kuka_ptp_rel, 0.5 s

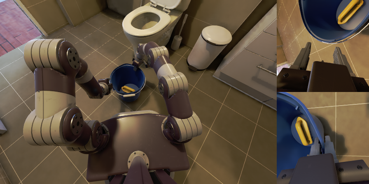R joints -10 66 14 49 17 47 -52, 601 -44 233, 5 22 -97, 78 -61 -10, 13. L joints -4 4 47 127 -4 -40 -84, 407 158 335, 66 -8 -75, -75 -1 -66, 58. Torso joints 117. Camera 4 -6 972, 45 -4 -89, -10 -100 0

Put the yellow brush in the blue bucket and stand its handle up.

R: GRIP(8.7)
L: PTP_REL {A1 -7.80, A2 1.75, A3 6.76, A4 0.98, A5 -2.97, A6 -10.73, A7 7.44}
